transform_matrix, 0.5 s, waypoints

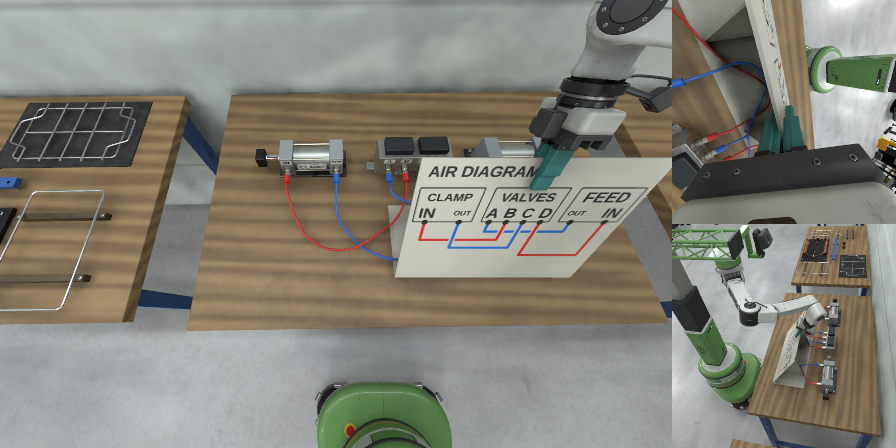R 720 -156 1090, -50 0 -86, -86 0 50, 7. Base. Head 0 69. Camera 498 195 1456, 36 0 -93, 0 -100 0
matrix: -0.001 -0.863 -0.504 0.720 -1.000 0.001 0.001 -0.156 0.000 0.504 -0.863 1.090; gripper: 0.007
base: 0.000 0.000 0.000
head: 0.000 1.201

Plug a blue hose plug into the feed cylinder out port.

matrix: 0.008 -0.868 -0.497 0.729 -1.000 -0.007 -0.004 -0.154 0.000 0.497 -0.868 1.090; gripper: 0.000
